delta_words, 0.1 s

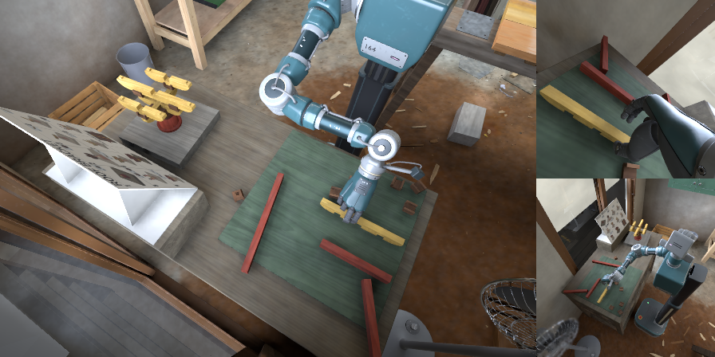R 247 790 313, 0 100 0, -51 0 -86, 42, tips 15 18 125, 23 75 125, 7 75 125, -10 40 66, -22 39 60. Base. Camera 1707, 0 88 47, 100 0 0

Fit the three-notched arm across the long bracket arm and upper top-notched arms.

R down 5 tipaway 0 open 1t500499500i500500500r500500500l500500500 B500500500
